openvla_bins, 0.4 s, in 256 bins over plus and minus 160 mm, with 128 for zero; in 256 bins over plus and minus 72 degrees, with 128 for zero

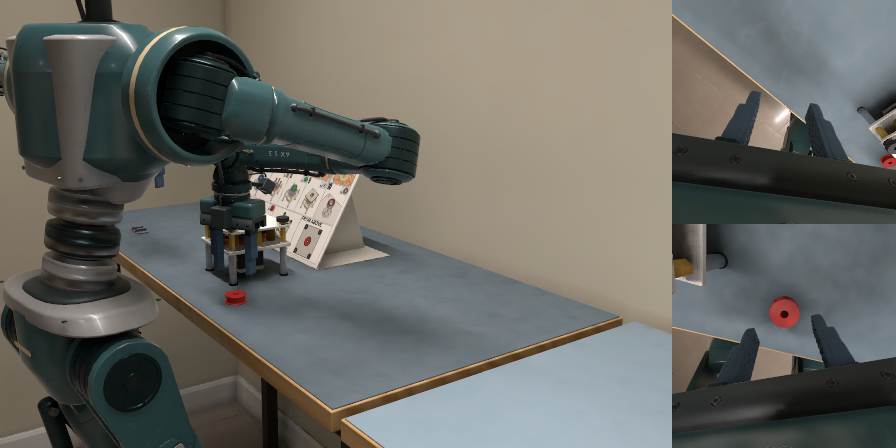R -182 73 1303, 0 97 24, 89 11 -44, 58. L -412 -95 1593, 0 97 24, 89 11 -44, 50. Base. Camera 455, 0 -97 -24

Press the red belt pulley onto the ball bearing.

128 152 133 128 128 128 136 128 128 128 128 128 128 116 128 128 128
